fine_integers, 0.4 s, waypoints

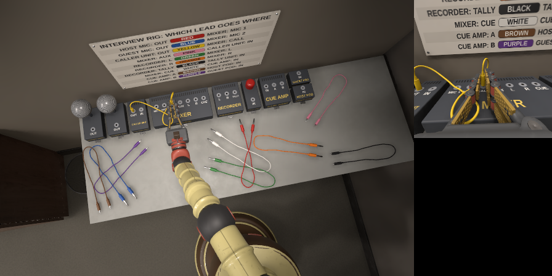R 718 423 77, 96 29 -5, 29 -96 -1, 10. Base. Camera 327 219 1294, 21 3 -98, 11 -99 -1
71795,42257,7663,-21177,-3041,-20141,1049,0,0,0

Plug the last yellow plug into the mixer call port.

71413,42100,6343,-21342,-3165,-20033,0,-30,36,8
